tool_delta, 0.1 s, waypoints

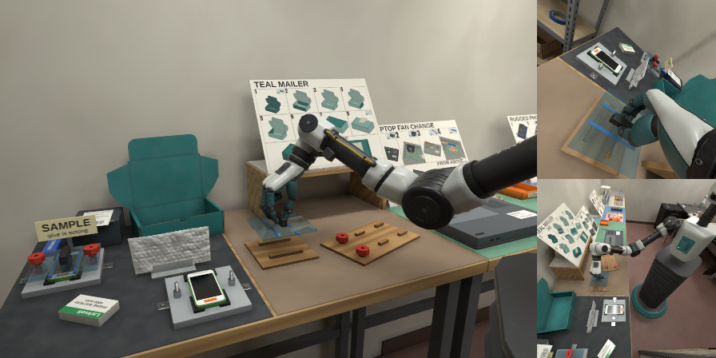R 25 329 826, 0 100 0, -93 0 -36, 10, tips 15 34 124, 23 60 126, 6 60 126, -10 42 56, -22 41 51. Base. Camera 427, 0 27 96, 100 1 0

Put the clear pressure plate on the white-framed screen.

R509508494500501500490t502525490i499487495m499487494r500500500l501498502 B500500501
